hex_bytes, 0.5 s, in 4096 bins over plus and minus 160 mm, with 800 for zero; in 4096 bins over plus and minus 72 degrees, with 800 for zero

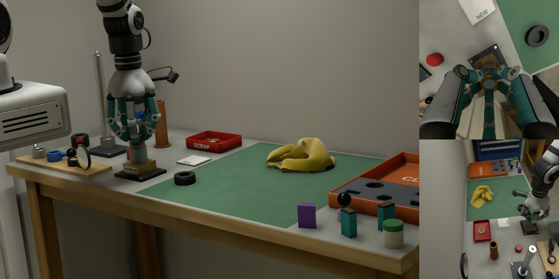R -196 373 1513, 0 100 0, -58 0 -82, 28, tips 0 -21 146, 21 -7 146, 13 18 146, -13 18 146, -20 -7 146. Base. Camera 469, -2 25 97, 100 8 0

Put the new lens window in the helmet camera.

7FF7F484E800800800D2E80078F82E8A07D18488568838437AA87F8447587CF84A800800800
